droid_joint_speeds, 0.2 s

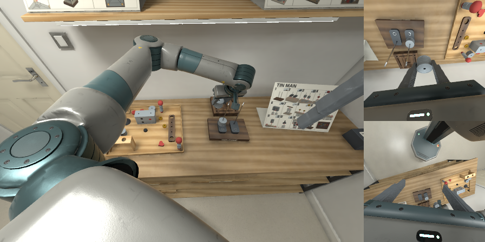R joints 104 36 -64 124 -59 99 -99, 410 -107 1360, -4 19 -98, -26 95 19, 128. L joints 85 32 -96 104 -121 96 -63, 672 214 1064, 34 33 -88, -69 72 1, 48. Torso joints 863. Base. Head 36 51. Camera 118 45 1583, 50 37 -78, 59 -81 0

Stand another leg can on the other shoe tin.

[0.00, 0.00, 0.00, 0.00, 0.00, 0.00, 0.00, 0.00, 0.05, -0.41, 0.04, -0.62, 0.05, -0.23, -0.51, 0.70, 0.000, 0.000, 0.000, 0.00, 0.00, 0.00]
